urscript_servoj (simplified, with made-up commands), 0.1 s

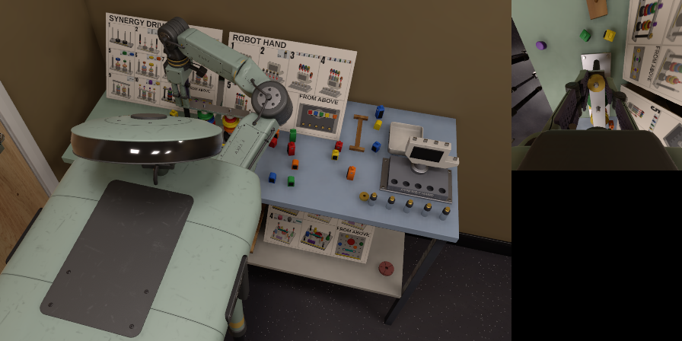R joints 31 117 -82 96 -62 94 161, 678 186 161, 0 0 -100, 100 -6 0, 27. Torso joints 574. Base. Camera -315 -307 1175, 59 15 -79, 25 -97 0
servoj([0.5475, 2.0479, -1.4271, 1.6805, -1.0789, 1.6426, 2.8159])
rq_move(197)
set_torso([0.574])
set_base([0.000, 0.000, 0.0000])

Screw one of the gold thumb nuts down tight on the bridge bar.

servoj([0.5492, 2.0413, -1.4204, 1.6834, -1.0841, 1.6483, 2.7715])
rq_move(165)
